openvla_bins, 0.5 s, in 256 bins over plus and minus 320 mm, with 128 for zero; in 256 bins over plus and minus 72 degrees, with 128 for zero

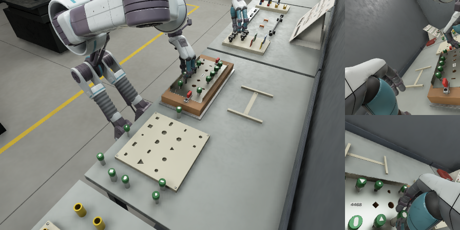R 62 -204 1065, -1 73 69, 46 61 -64, 13, tips 21 42 153, 34 73 155, 8 77 154. L 359 -474 1225, 7 93 36, -14 -35 92, 50, tips 21 -23 154, 30 -93 154, 6 -93 154. Base. Camera 1567, 0 -70 -71

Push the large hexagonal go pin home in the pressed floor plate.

128 129 129 128 128 128 1 128 128 128 128 128 128 128 128 128 128 128 128 128 128 128 106 128 128 128 128 128 128 128 128 128 128 128 128
